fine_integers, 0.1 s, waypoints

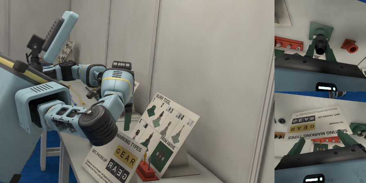R 300 -399 229, 0 0 -100, 0 100 0, 110. L 421 -134 137, 0 0 -100, 31 95 0, 32. Camera -438 -1363 634, 63 74 -22, 77 -63 9
29963,-39905,22889,20,31414,-1,11000,42076,-13372,13726,4902,31007,-38,3192

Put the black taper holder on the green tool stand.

29940,-39899,22899,20,31412,-3,11000,42076,-13372,12926,4895,31007,-28,0
